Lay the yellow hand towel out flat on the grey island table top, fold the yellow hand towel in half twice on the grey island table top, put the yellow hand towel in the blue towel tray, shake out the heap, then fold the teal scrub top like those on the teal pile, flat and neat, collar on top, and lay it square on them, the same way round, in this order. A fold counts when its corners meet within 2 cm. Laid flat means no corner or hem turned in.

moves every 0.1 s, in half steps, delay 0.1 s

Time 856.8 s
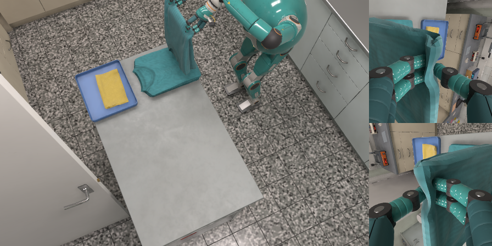C566 R484843571434569470563572529003t500489643i512509645m488510645e514837654 L504842526434569470437428472003t500510643i512490645m488490644e596821495

hold
hold
hold
hold
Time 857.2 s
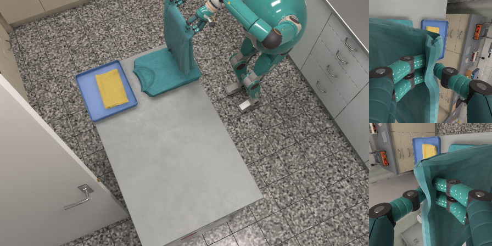C566 R484843571434569470563572529003t500489643i512509645m488510645e514837654 L504842526434569470437428472003t500510643i512490645m488490644e596821495

hold
hold
hold
hold
R471500487499500504500 L473502489499500504500
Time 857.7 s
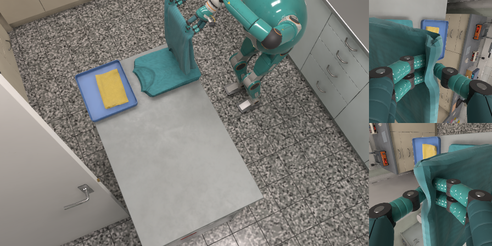C566 R484843571434569470563572529003t500489643i512509645m488510645e514837654 L504842526434569470437428472003t500510643i512490645m488490644e596821495

R443502473496500507500 L445502474496500507500
R430506467496500510500 L432506465495500509500
R432504468495500512500 L433502464495500512500
R436500469495500512500 L435502465495500512500
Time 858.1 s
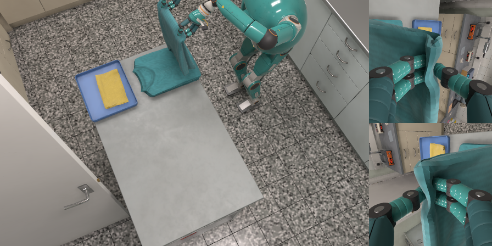C566 R470843564430564468558577527003t500489643i512509645m488510645e513840649 L491843520430564468441424474003t500510643i512490645m488490644e591825497

R438500468495500512500 L435500468495500512500e475512513
R433500469495500512500 L435504468495500512500
R432502471495500512500 L433504469495500512500
R433502469493502510500 L433504469495500512500
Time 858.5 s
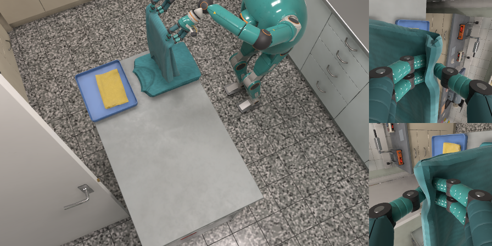C566 R458843558426558467553581525003t500489643i512509644m488510645e513841645 L478843514426559466446419476003t500510643i512490645m488490644e586827499

R436504469493502510500 L435500471495500512500
R445506472495500512500 L445504474495500512500
R452510475495500512500 L454510477496500510500
R455510481496500510500 L457514479496500510500
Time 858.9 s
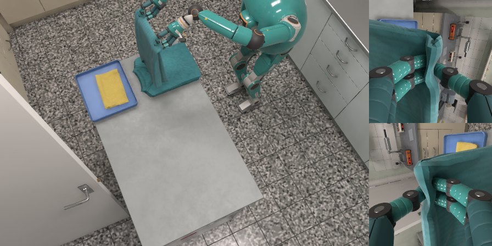C566 R445844552422552465547586521003t500489643i512509644m488510645e513844638 L465844507422552464453415479003t500510643i512490645m488490644e579832503

R455510481496500510500 L457512479495500509500
R455510481495500509500 L455512478495500509500
R457512479495500509500 L455510478496500510500
R456514477496500510500 L457510479496500510500
